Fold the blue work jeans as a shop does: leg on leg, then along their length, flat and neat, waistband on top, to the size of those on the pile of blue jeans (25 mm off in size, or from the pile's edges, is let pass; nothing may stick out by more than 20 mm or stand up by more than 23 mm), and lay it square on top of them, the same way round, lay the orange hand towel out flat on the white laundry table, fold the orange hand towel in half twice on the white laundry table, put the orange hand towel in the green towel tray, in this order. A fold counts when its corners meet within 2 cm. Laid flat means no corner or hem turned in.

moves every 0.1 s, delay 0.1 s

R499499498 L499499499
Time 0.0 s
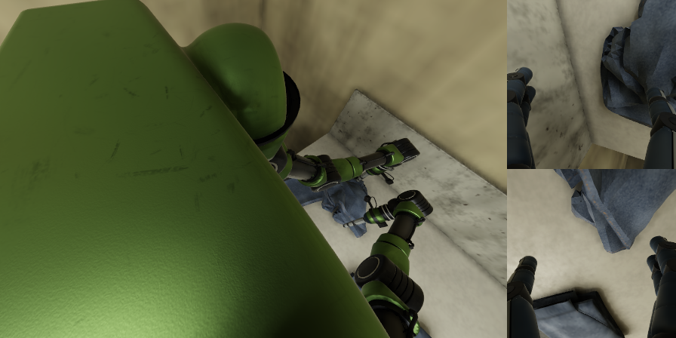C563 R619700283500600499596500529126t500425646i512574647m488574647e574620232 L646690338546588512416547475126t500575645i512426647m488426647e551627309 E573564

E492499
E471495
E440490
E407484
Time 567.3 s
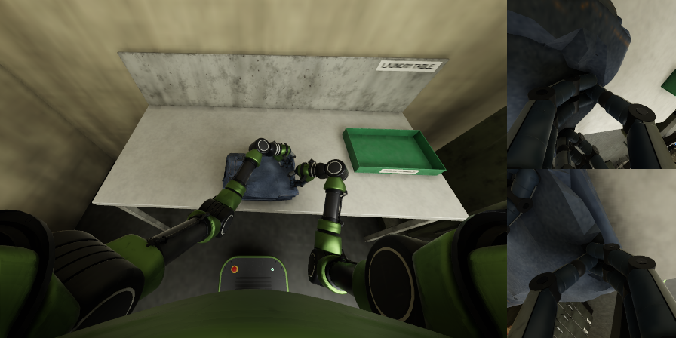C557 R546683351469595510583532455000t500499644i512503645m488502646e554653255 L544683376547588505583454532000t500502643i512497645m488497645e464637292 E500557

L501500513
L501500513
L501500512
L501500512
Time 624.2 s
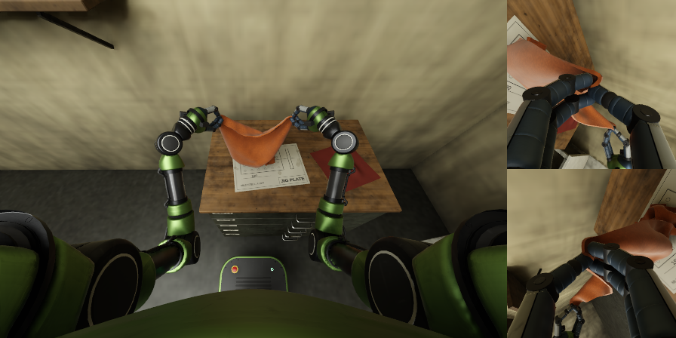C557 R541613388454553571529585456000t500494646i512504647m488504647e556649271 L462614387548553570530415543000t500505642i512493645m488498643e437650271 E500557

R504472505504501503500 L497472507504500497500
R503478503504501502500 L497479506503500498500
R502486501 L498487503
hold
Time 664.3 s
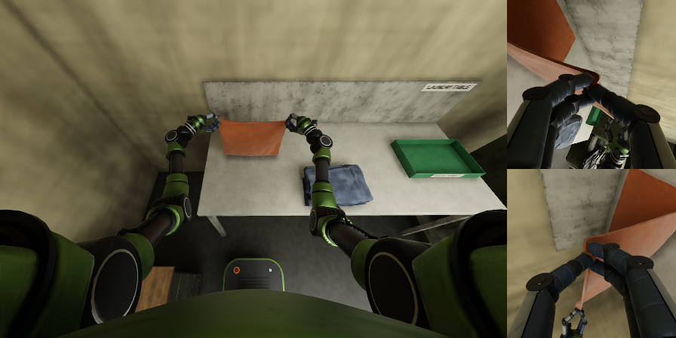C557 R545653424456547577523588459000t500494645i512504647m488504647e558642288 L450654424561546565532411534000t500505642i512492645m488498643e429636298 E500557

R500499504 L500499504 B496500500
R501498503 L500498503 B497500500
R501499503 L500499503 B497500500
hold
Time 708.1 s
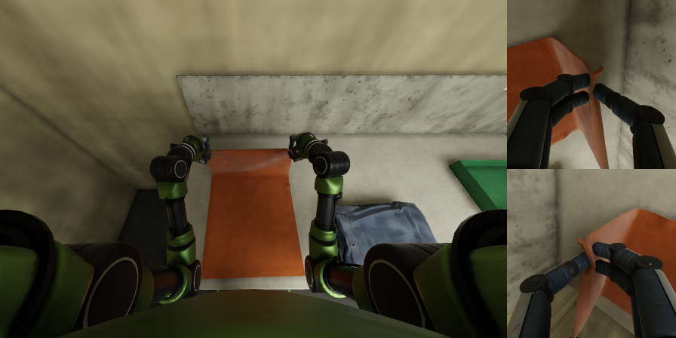C557 R537633361481583552527555421000t500492643i512509645m488509645e551653252 L450635359514583554521444580001t500509643i512492644m488491644e440653250 E500557

R501500511 L500499511 B491500500
R501499512 L500499512 B490500500
R501499512 L500499513 B489500500
R500499513501500500500 L500499513501500500500 B488500500
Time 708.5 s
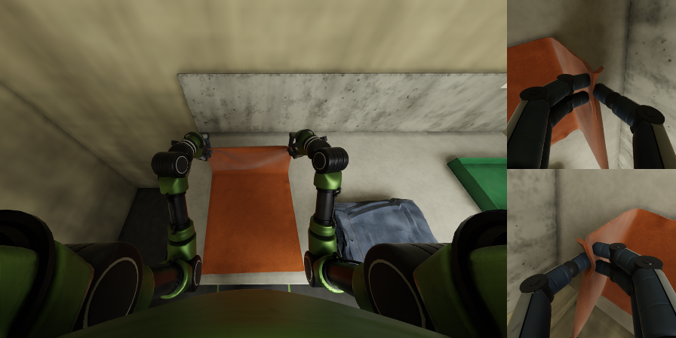C557 R537633365481583552527555421000t500492643i512509645m488509645e551653256 L450635363514583554521444580001t500509643i512492644m488491644e440653254 E500557

R500499513 L499499513 B488500500
R500499515 L499499514 B488500500
R500499516 L500499516 B488500500
R500500517 L500500517 B487500500
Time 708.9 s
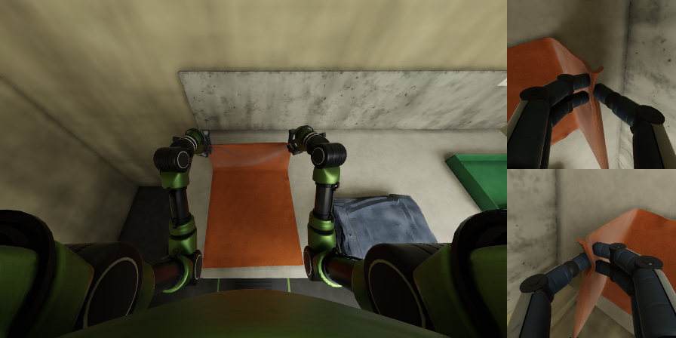C557 R537633370481583552527556422000t500492643i512509645m488509645e551652260 L450635368514583554521444580001t500509643i512492644m488491644e440653258 E500557

R500499517 L500499517 B486500500
R500499516 L500499516 B485500500
R500498516 L500498516 B485500500
R500499517 L500499518 B485500500
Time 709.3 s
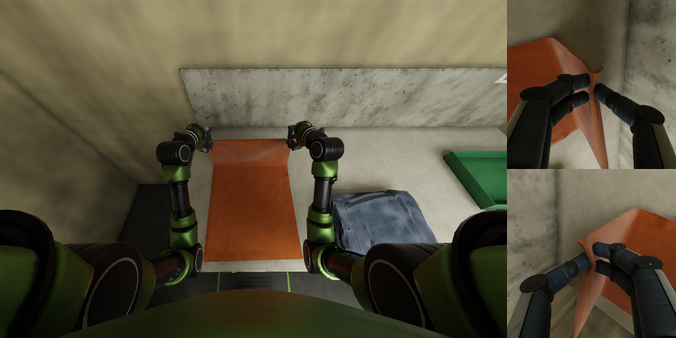C557 R537633375481583552527556421000t500492643i512509645m488509645e551651264 L450635373514583554521444580001t500510643i512492644m488491644e440652262 E500557

R500499519 L500499519 B485500500
R500499520 L500500520 B484500500
R500499520 L500499520 B484500500
R501498520 L500499520 B483500500
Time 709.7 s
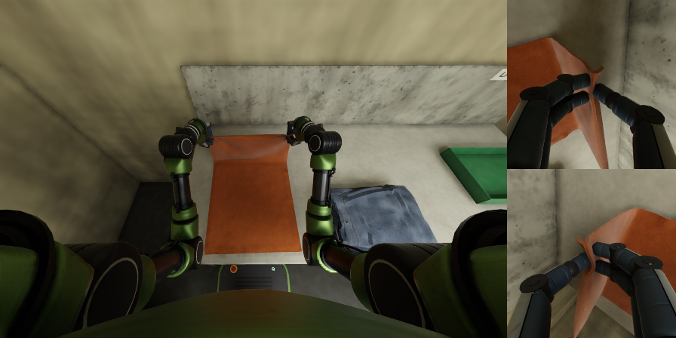C557 R537633382481583552527555421000t500492643i512509645m488509645e551650270 L450635379514583554521444580001t500510643i512492644m488491644e440651268 E500557

R501499520 L500499520 B483500500
R501499521 L500499520 B483500500
R500499521 L500499521 B483500500
R500499522 L500499522 B483500501
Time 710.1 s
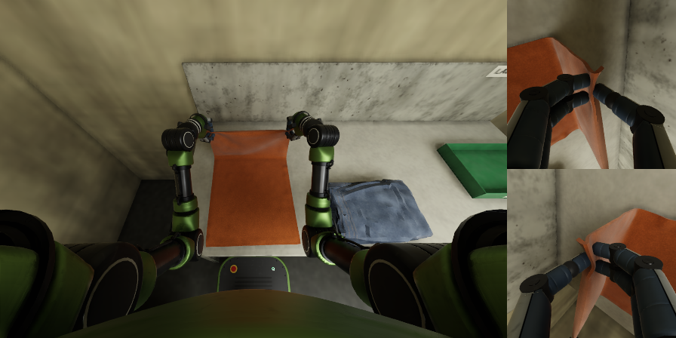C557 R537633389481583552527555421000t500492643i512509645m488509645e551648275 L450635386514583554521444580001t500510643i512492644m488491644e440649274 E500557

R500499521 L500499522 B482500501
R500499521 L499498522 B482500500
R500499521 L500499521 B482500499
R500498522 L500498522 B482500500
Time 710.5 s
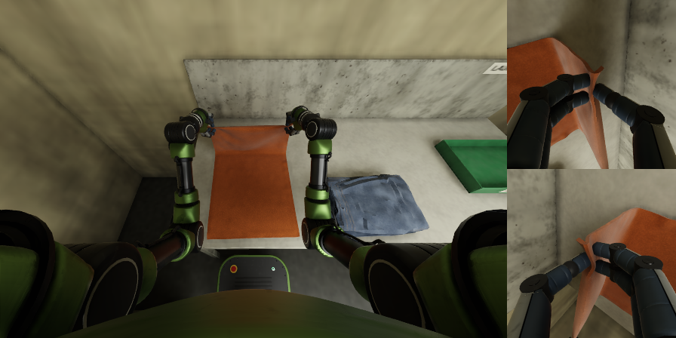C557 R537633396481583552527555421000t500492643i512509645m488509645e551646281 L451635394514583554521444580001t500509643i512492644m488491644e440647279 E500557

R500499523 L500499522 B482500500
R500499523 L500499522 B482500500
R500499522 L500499522 B482500500
R500499522 L500499522 B482500500
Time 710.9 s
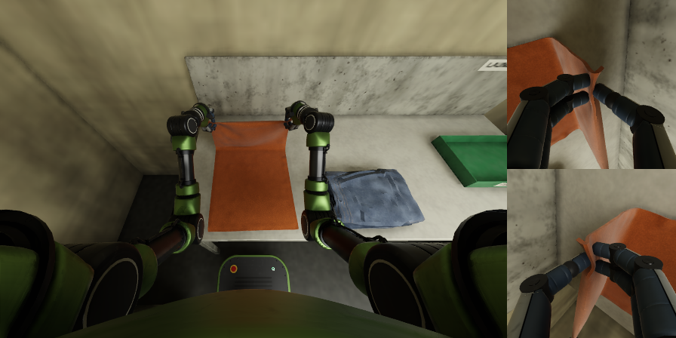C557 R537633404481583552527555421000t500492643i512509645m488509645e551643287 L451635401514583554521444580001t500509643i512492644m488491644e440644285 E500557

R501498522 L500499522 B482500500
R501499522 L500499522 B482500500
R501498522 L499499522 B482500500
R500499521 L499499522 B482500500
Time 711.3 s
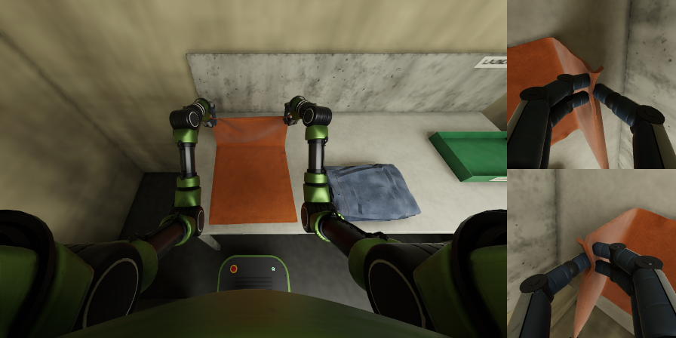C557 R538633411481583552527556421000t500492643i512509645m488509645e551640292 L451635409514583554521444580001t500509643i512492644m488491644e440641291 E500557

R500499521 L499499521 B482500500
R500499521 L500498521 B483500500
R500499521 L500498521 B483500500
R500499521 L500499521 B483500501
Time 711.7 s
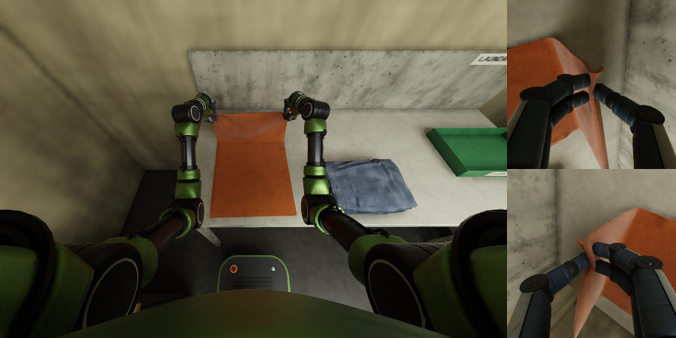C557 R538633418481583552527556421000t500492643i512509645m488509645e551636298 L451635416514583554521444580001t500509643i512492644m488491644e440638296 E500557

R500499520 L500499520 B484500501
R500498519 L500499519 B484500500
R500499519 L500499519 B484500499
R500499519 L500499519 B484500500
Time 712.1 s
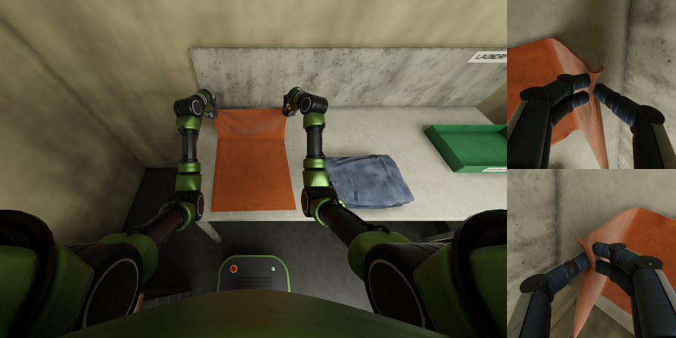C557 R538633425481583552527555421000t500492643i512509645m488509645e551632303 L451635423514583554521444580001t500509643i512492644m488491644e440634301 E500557

R500498518 L500498518 B485500500
R500498518 L500499518 B485500500
R500499518 L500498518 B486500500
R501499517 L500499517 B486500500
